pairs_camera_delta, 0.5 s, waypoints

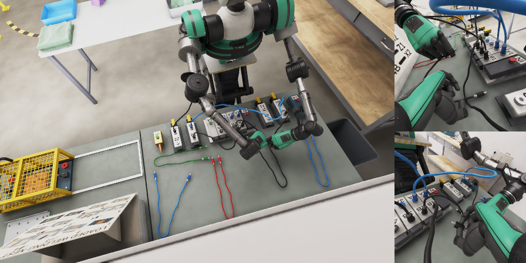R 262 46 935, -7 24 97, 79 -57 20, 2, tips 18 35 105, 18 58 108, 7 45 63, -10 43 56, -22 41 51. L 386 41 987, -3 15 99, 93 -36 9, 12, tips 17 -28 107, 17 -66 108, 6 -43 74, -10 -40 66, -22 -39 59. Base. Camera 992, -9 -45 -89

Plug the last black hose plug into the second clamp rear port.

R: position x=+0 y=+0 z=+0 grip=-2 thumb thumb_x=+2 thumb_y=+15 thumb_z=-7 index index_x=+3 index_y=-15 index_z=-9 middle middle_x=+0 middle_y=-1 middle_z=+1 ring ring_x=+0 ring_y=+0 ring_z=+0 little little_x=+0 little_y=+0 little_z=+0 | L: position x=-24 y=-22 z=+53 rotation rx=+0.0 ry=-0.4 rz=+0.1 grip=-1 thumb thumb_x=+0 thumb_y=+0 thumb_z=+0 index index_x=+0 index_y=+0 index_z=+0 middle middle_x=+1 middle_y=+0 middle_z=+0 ring ring_x=+0 ring_y=+0 ring_z=+0 little little_x=+0 little_y=+0 little_z=+0
